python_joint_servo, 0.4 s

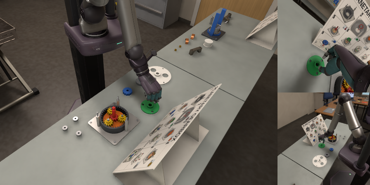R joints -1 37 7 127 0 -21 -7, 474 77 842, 0 0 -100, 98 21 0, 18, tips 15 24 124, 15 70 125, 6 43 74, -10 40 66, -21 39 59. Torso joints 691. Base. Camera 941 -363 1518, -56 43 -71, 56 83 7
arm.servo_j([-0.012, 0.650, 0.125, 2.218, 0.003, -0.370, -0.125])
arm.gripper.move(0.018)
arm.move_thumb(0.015, 0.024, 0.124)
arm.move_index(0.015, 0.070, 0.125)
arm.move_middle(0.006, 0.043, 0.074)
arm.move_ring(-0.010, 0.040, 0.066)
arm.move_little(-0.021, 0.039, 0.059)
torso.move(0.691)
base.move(0.000, 0.000, 0.000)

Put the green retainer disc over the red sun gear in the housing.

arm.servo_j([-0.009, 0.690, 0.123, 2.211, -0.001, -0.403, -0.127])
arm.gripper.move(0.029)
arm.move_thumb(0.015, 0.016, 0.124)
arm.move_index(0.015, 0.078, 0.125)
arm.move_middle(0.006, 0.044, 0.074)
